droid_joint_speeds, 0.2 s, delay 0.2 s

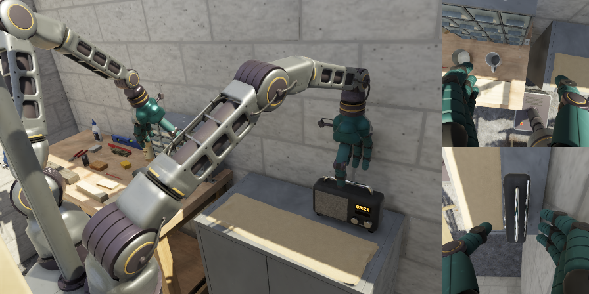R joints 4 53 -16 53 -7 72 -11, 858 -402 236, -1 1 -100, 100 0 -1, 121, tips 0 -77 232, 37 73 234, 0 73 235, -37 73 235. L joints -26 13 -41 118 -14 28 92, 644 364 309, 34 2 -94, 11 -99 2, 202, tips 0 120 232, 37 -117 235, 0 -117 235, -37 -117 235. Torso joints 220. Camera -234 -768 935, 67 60 -44, 61 -78 -13

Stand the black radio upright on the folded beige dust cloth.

[0.02, 0.01, 0.01, -0.03, 0.01, 0.02, -0.02, 0.40, 0.000, 0.000, 0.000, 0.000, 0.000, 0.000, 0.000, 0.000, 0.000, 0.000, 0.000, 0.000, 0.00, 0.01, 0.00, -0.01, 0.00, 0.00, 0.01, 0.00, 0.000, 0.000, 0.000, 0.000, 0.000, 0.000, 0.000, 0.000, 0.000, 0.000, 0.000, 0.000, 0.000]
